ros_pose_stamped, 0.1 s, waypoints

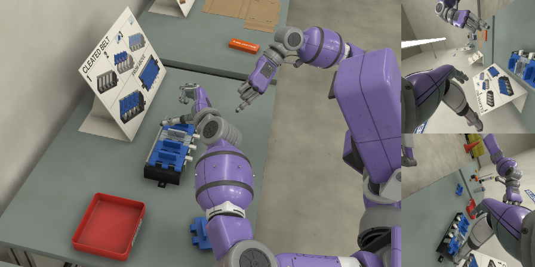R 510 -289 1031, 57 6 -82, -10 99 0, 72, tips 15 -12 123, 16 105 124, 6 44 75, -10 40 66. L 641 -61 1130, 89 -16 -42, 9 98 -19, 96, tips 15 12 123, 24 -105 124, 6 -106 125, -10 -40 66. Base. Camera 361 690 1818, 19 -69 -70, -94 -33 7
right_pose: {position: {x: 0.5098, y: -0.2890, z: 1.0310}, orientation: {x: -0.047, y: 0.952, z: 0.016, w: 0.303}}
right_gripper: {position: 0.0720}
right_thumb: {thumb_x: 0.0151, thumb_y: -0.0123, thumb_z: 0.1230}
right_index: {index_x: 0.0156, index_y: 0.1055, index_z: 0.1238}
right_middle: {middle_x: 0.0059, middle_y: 0.0440, middle_z: 0.0747}
right_ring: {ring_x: -0.0102, ring_y: 0.0403, ring_z: 0.0664}
left_pose: {position: {x: 0.6408, y: -0.0614, z: 1.1296}, orientation: {x: -0.011, y: 0.843, z: -0.104, w: 0.527}}
left_gripper: {position: 0.0960}
left_thumb: {thumb_x: 0.0151, thumb_y: 0.0122, thumb_z: 0.1230}
left_index: {index_x: 0.0237, index_y: -0.1054, index_z: 0.1243}
left_middle: {middle_x: 0.0059, middle_y: -0.1061, middle_z: 0.1253}
left_ring: {ring_x: -0.0098, ring_y: -0.0403, ring_z: 0.0662}
base: {forward: 0.0000, left: 0.0000, turn_left: 0.000}

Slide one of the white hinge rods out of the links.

right_pose: {position: {x: 0.5102, y: -0.2887, z: 1.0309}, orientation: {x: -0.051, y: 0.951, z: 0.012, w: 0.305}}
right_gripper: {position: 0.0710}
right_thumb: {thumb_x: 0.0149, thumb_y: -0.0120, thumb_z: 0.1231}
right_index: {index_x: 0.0158, index_y: 0.1056, index_z: 0.1242}
right_middle: {middle_x: 0.0058, middle_y: 0.0432, middle_z: 0.0750}
right_ring: {ring_x: -0.0102, ring_y: 0.0403, ring_z: 0.0663}
left_pose: {position: {x: 0.6318, y: -0.0500, z: 1.0937}, orientation: {x: -0.037, y: 0.896, z: -0.065, w: 0.438}}
left_thumb: {thumb_x: 0.0150, thumb_y: 0.0120, thumb_z: 0.1231}
left_index: {index_x: 0.0231, index_y: -0.1056, index_z: 0.1243}
left_ring: {ring_x: -0.0097, ring_y: -0.0406, ring_z: 0.0659}
